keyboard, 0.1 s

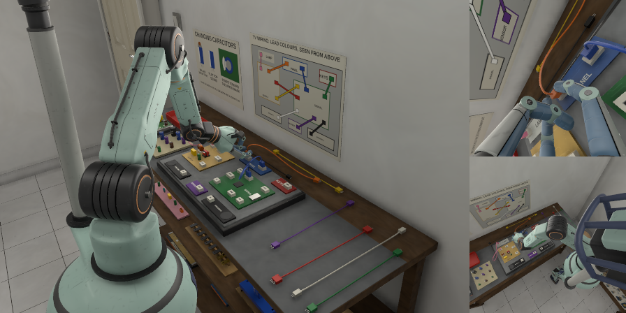R -8 671 1256, 68 59 43, -50 81 -31, 30, tips 0 28 102, 18 10 147, -18 9 147. Base. Camera 758, -4 49 87, 100 8 0

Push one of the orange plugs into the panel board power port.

> x4 index -6 -2 1 middle 6 -3 1
